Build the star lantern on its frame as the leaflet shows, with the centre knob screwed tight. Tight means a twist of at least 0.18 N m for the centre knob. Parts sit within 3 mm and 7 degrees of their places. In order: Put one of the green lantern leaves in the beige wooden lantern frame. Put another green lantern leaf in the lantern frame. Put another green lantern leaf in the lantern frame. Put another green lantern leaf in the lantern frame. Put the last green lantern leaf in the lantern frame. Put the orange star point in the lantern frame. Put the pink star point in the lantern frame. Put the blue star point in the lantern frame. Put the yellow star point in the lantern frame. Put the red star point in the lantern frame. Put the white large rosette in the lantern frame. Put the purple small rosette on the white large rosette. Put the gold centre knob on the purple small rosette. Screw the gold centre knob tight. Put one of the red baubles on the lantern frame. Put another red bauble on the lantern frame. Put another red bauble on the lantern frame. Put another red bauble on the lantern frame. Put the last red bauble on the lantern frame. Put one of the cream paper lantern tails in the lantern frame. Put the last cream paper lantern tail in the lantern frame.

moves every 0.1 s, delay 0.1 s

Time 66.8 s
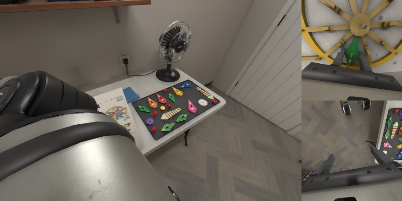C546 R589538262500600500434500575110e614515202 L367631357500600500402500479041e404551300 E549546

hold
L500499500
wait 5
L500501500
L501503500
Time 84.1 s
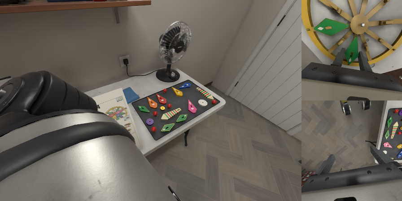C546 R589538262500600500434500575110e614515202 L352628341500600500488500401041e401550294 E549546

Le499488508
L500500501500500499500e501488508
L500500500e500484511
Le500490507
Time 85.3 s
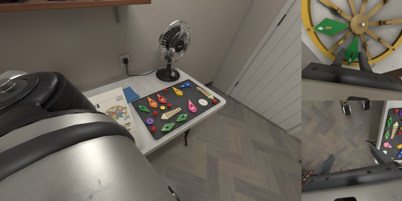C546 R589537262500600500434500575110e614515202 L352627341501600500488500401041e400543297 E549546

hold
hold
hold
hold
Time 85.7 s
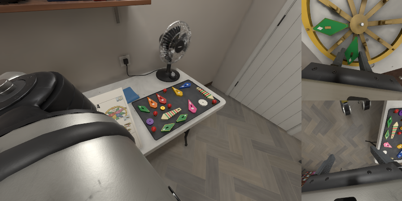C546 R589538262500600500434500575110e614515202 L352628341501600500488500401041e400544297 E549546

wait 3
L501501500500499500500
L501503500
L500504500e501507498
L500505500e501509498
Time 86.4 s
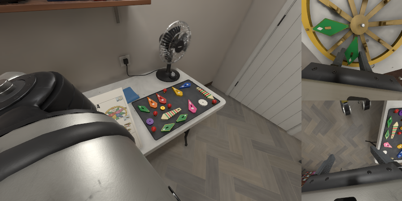C546 R589538262500600500434500575110e614515202 L352629341501600500489500401041e400545296 E549546

L500505500e502507499
L501505500e502506500
L501505500e501506499
L500505499e501506500
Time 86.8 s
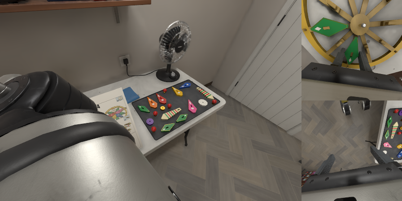C546 R589538262500600500434500575110e614515202 L352631341501600500489500401041e401548296 E549546

L500504500e502506501
L500503500e502505501
L500500500e499499499
hold
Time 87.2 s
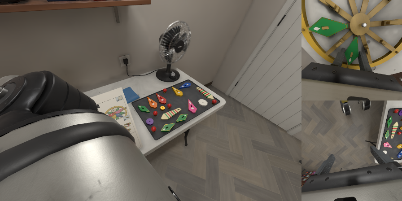C546 R589537262500600500434500575110e614515202 L352631341501600500489500401041e401549296 E549546

hold
hold
hold
hold
L500500500500500500514
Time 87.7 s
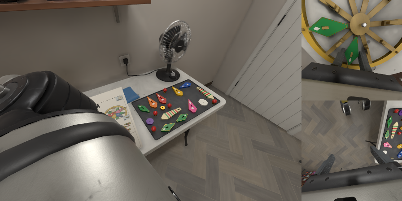C546 R589537262500600500434500575110e614514202 L352631341501600500489500401045e401548296 E549546

L500500500500500500511
hold
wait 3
L500499500
L500494500
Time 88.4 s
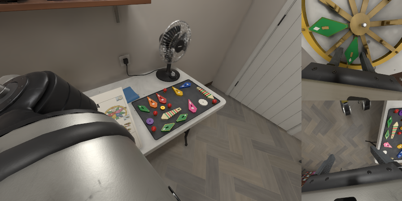C546 R589537262500600500434500575110e614514202 L352631341501600500489500401052e401548296 E549546

L501488500
L500480500e495487489
L500474501
L500472501
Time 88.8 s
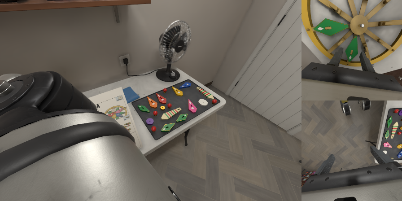C546 R589537262500600500434500575110e614515202 L352624341501600500489500401052e399543292 E549546

L500474501
L500480500
L500486500
L500493500
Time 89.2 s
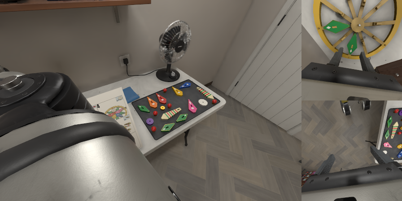C546 R589537262500600500434500575110e614515202 L352614342500600500489500401052e397537290 E549546

L500498500
hold
hold
L508501505
L517501512
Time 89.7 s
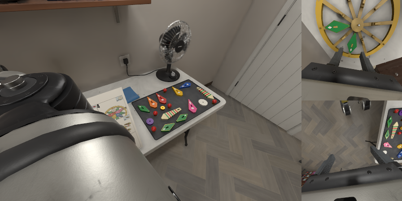C546 R589537262500600500434500575110e614515202 L353613342501600500489500401052e397536290 E549546

L526498519
L533496524500501500500
L536497525
L537498524500501500500
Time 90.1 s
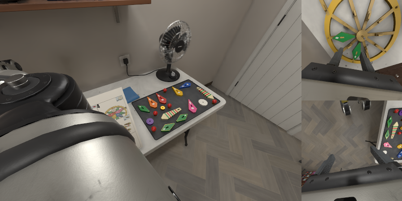C546 R589537262500600500434500575110e614515202 L365612350500600500488500401052e398533291 E549546

L539498522500502500500
L541498521500502500500
L541497519500502500500
L541497518500502500500
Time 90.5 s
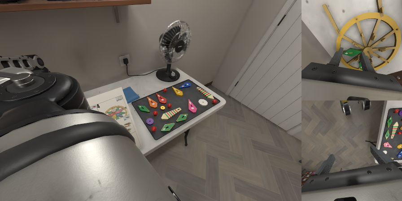C546 R589537262500600500434500575110e614515202 L382611360500600500485500401052e399530295 E549546

L542498518500503500500
L542499516500503500500
L544499513500503500500
L545498511500503500500
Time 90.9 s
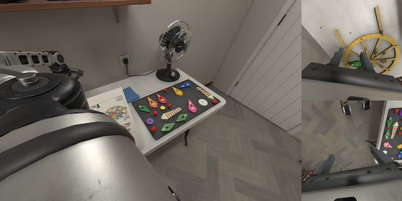C546 R589537262500600500434500575110e614515202 L403610368500600500481500402052e401528301 E549546

L545498508500504500500
L545499506500504499500
L545500505500504500500
L546500504500504500500
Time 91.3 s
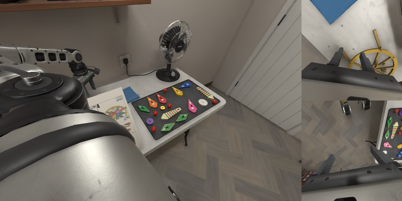C546 R589537262500600500434500575110e614515202 L420610370500600500476500403052e404527307 E549546

L547500504500505500500
L546501503500505500500
L545500501500505500500
L544499498500505499500
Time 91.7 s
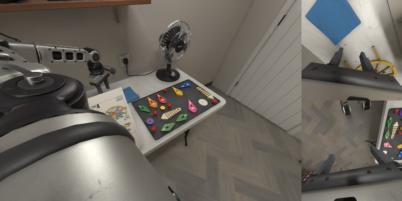C546 R589537262500600500434500575110e614515202 L441610372499600500469500405052e409528314 E549546

L544500493500506499500
L542502488500507500500
L540503486500507500500
L539505484500508500500
